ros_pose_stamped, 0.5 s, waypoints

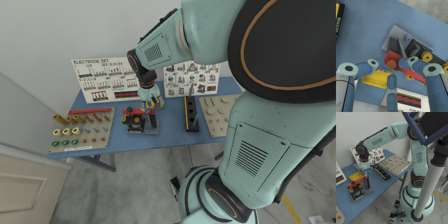R 391 114 1075, 1 0 -100, 45 89 1, 28, tips 0 -23 146, 19 11 146, -19 11 146. Base. Head -24 54. Camera 39 180 1520, 53 -24 -81, -41 -91 0
pose: {position: {x: 0.3910, y: 0.1140, z: 1.0749}, orientation: {x: 0.230, y: 0.973, z: 0.003, w: 0.003}}
gripper: {position: 0.0280}
thumb: {thumb_x: 0.0000, thumb_y: -0.0229, thumb_z: 0.1464}
index: {index_x: 0.0188, index_y: 0.0106, index_z: 0.1464}
middle: {middle_x: -0.0187, middle_y: 0.0107, middle_z: 0.1459}
base: {forward: 0.0000, left: 0.0000, turn_left: 0.000}
head: {pan: -0.419, tilt: 0.948}

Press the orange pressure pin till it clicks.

pose: {position: {x: 0.3896, y: 0.1135, z: 1.0718}, orientation: {x: 0.230, y: 0.973, z: 0.003, w: 0.003}}
gripper: {position: 0.0320}
thumb: {thumb_x: 0.0000, thumb_y: -0.0243, thumb_z: 0.1465}
index: {index_x: 0.0206, index_y: 0.0119, index_z: 0.1466}
middle: {middle_x: -0.0208, middle_y: 0.0121, middle_z: 0.1462}
base: {forward: 0.0001, left: -0.0001, turn_left: 0.000}
